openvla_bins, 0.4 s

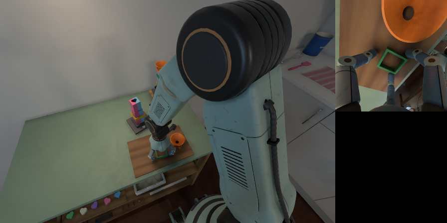R -33 195 677, 0 65 76, 29 73 -62, 74, tips 0 -45 146, 39 22 147, -39 22 146. Base. Camera 667, 0 -65 -76

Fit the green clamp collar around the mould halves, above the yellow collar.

128 128 129 128 128 128 99 128 137 127 119 123 127 136 123 128 128 128 128
